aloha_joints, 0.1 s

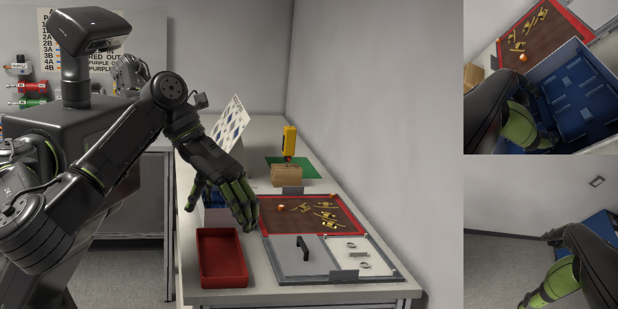R joints 92 42 -54 114 -110 109 -120, 461 -170 363, 0 0 -100, 100 0 0, 96, tips 15 -12 123, 21 106 124, 4 106 125, -13 107 122, -28 104 102. L joints 68 134 -114 135 24 -29 75, 163 504 62, -1 -1 -100, -84 -55 1, 41, tips 15 -8 125, 15 -85 126, 6 -43 67, -10 -42 59, -22 -40 53. Torso joints 468. Base. Camera 794 -917 754, -37 87 -33, 91 41 5
[1.192, 2.347, -1.994, 2.360, 0.418, -0.511, 1.303, 0.43, 0.015, -0.008, 0.125, 0.015, -0.085, 0.126, 0.006, -0.043, 0.067, -0.010, -0.042, 0.059, -0.022, -0.040, 0.053, 1.597, 0.730, -0.941, 1.989, -1.924, 1.906, -2.088, 1.00, 0.015, -0.012, 0.123, 0.021, 0.106, 0.124, 0.004, 0.106, 0.125, -0.013, 0.107, 0.122, -0.028, 0.104, 0.102, 0.468, 0.000, 0.000, 0.000]

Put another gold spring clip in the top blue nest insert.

[1.187, 2.347, -1.987, 2.359, 0.424, -0.508, 1.302, 0.43, 0.015, -0.008, 0.125, 0.015, -0.085, 0.126, 0.006, -0.043, 0.073, -0.010, -0.041, 0.063, -0.021, -0.039, 0.057, 1.597, 0.730, -0.941, 1.989, -1.924, 1.906, -2.088, 1.00, 0.015, -0.012, 0.123, 0.021, 0.106, 0.124, 0.004, 0.106, 0.125, -0.013, 0.107, 0.122, -0.028, 0.104, 0.102, 0.468, 0.000, 0.000, 0.000]
